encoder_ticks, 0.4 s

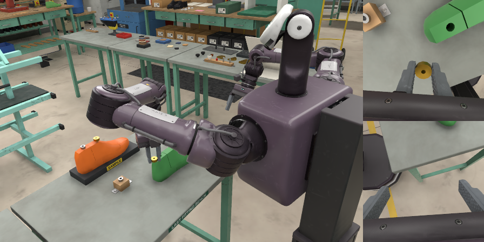R joints 100 68 -100 90 -76 31 25, 491 -306 158, 0 50 -87, 100 0 0, 110. L joints 116 38 -118 105 -73 16 134, 476 177 141, 0 0 -100, -34 -94 -1, 25. Torso joints 700. Base. Camera -341 675 820, 69 -54 -48, -64 -77 -5
3185,2826,905,3074,1178,2403,2335,110,3363,2482,700,3246,1215,2225,3577,25,700,0,0,2048

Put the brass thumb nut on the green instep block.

3186,2826,906,3075,1178,2403,2336,110,3339,2289,741,3075,1207,2292,3831,0,699,0,0,2048
